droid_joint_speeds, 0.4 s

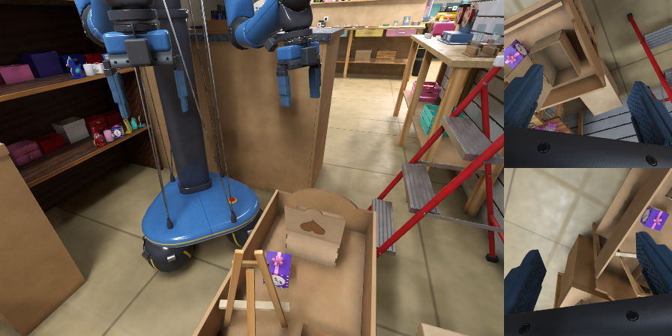R joints -13 23 91 0 -114 21, 547 -104 912, 0 0 -100, 13 99 0, 94. L joints 3 5 107 -4 -105 7, 484 249 868, 13 7 -99, -19 98 5, 88. Torso joints 697. Camera 1034 -100 1046, -80 30 -52, 37 93 -3

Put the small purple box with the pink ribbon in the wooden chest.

[0.11, 0.00, 0.01, 0.01, -0.01, -0.01, 0.00, -0.40, 0.42, -0.35, -0.18, -0.05, 0.92, 0.06, 0.000]
